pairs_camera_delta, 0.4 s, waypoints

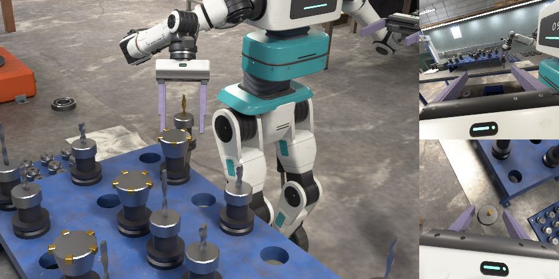R -66 -26 1260, -1 100 -3, -100 -1 -4, 82. L 506 -297 1491, -73 36 -58, -68 -32 66, 128. Camera 696, 2 -89 -46

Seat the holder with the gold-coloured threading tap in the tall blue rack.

R: position x=+3 y=+2 z=-4 rotation rx=+0.0 ry=+0.2 rz=+0.1 | L: position x=+0 y=+0 z=+0
